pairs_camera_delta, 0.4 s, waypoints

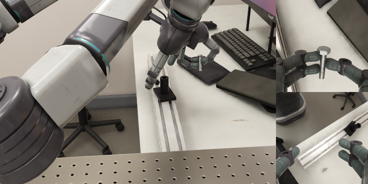R 48 -52 803, -23 55 80, 46 -66 59, 69, tips 0 -49 146, 12 37 147, -12 37 147. L 183 -80 1081, 33 70 63, 94 -17 -31, 5, tips 0 13 129, 12 -9 130, -12 -10 130. Camera 615, -4 -87 -49

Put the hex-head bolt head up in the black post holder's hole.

R: position x=+45 y=+7 z=+64 rotation rx=+10.9 ry=+2.4 rz=+21.4 grip=-23 thumb thumb_x=+0 thumb_y=+17 thumb_z=+0 index index_x=+0 index_y=-9 index_z=+0 middle middle_x=+0 middle_y=-9 middle_z=+0 | L: position x=-42 y=-9 z=-11 rotation rx=+22.9 ry=+20.4 rz=-5.3 grip=-5 thumb thumb_x=+0 thumb_y=-4 thumb_z=-3 index index_x=+0 index_y=+5 index_z=-3 middle middle_x=+0 middle_y=+5 middle_z=-3
